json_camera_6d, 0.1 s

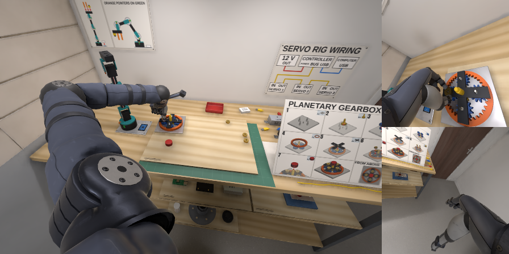R 534 353 12, 0 77 64, 79 -40 47, 96, tips 15 -12 123, 21 106 124, 4 106 125, -13 107 122, -28 104 102. L -149 -50 825, 0 77 64, 39 59 -71, 6, tips 15 -32 124, 15 -63 124, 7 -44 71, -10 -41 63, -21 -40 57. Base. Head 52 40. Camera 546, 0 -77 -64
{"right": {"position": [0.534, 0.353, 0.012], "rotation": [-0.618, -0.505, 0.603, 0.787, -0.396, 0.474], "gripper": 0.096, "thumb": [0.015, -0.012, 0.123], "index": [0.021, 0.106, 0.124], "middle": [0.004, 0.106, 0.125], "ring": [-0.013, 0.107, 0.122], "little": [-0.028, 0.104, 0.102]}, "left": {"position": [-0.149, -0.050, 0.825], "rotation": [0.921, -0.248, 0.300, 0.390, 0.590, -0.707], "gripper": 0.006, "thumb": [0.015, -0.032, 0.124], "index": [0.015, -0.063, 0.124], "middle": [0.007, -0.044, 0.071], "ring": [-0.010, -0.041, 0.063], "little": [-0.021, -0.040, 0.057]}, "base": [0.000, 0.000, 0.000], "head": [0.905, 0.696]}

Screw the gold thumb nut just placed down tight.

{"right": {"position": [0.534, 0.353, 0.011], "rotation": [-0.617, -0.505, 0.603, 0.787, -0.396, 0.474], "gripper": 0.096, "thumb": [0.015, -0.012, 0.123], "index": [0.021, 0.106, 0.124], "middle": [0.004, 0.106, 0.125], "ring": [-0.013, 0.107, 0.122], "little": [-0.028, 0.104, 0.102]}, "left": {"position": [-0.150, -0.050, 0.824], "rotation": [0.992, -0.081, 0.101, 0.129, 0.635, -0.761], "gripper": 0.000, "thumb": [0.017, -0.054, 0.116], "index": [0.018, -0.047, 0.119], "middle": [0.007, -0.044, 0.069], "ring": [-0.010, -0.041, 0.061], "little": [-0.020, -0.039, 0.056]}, "base": [0.000, 0.000, 0.000], "head": [0.905, 0.696]}
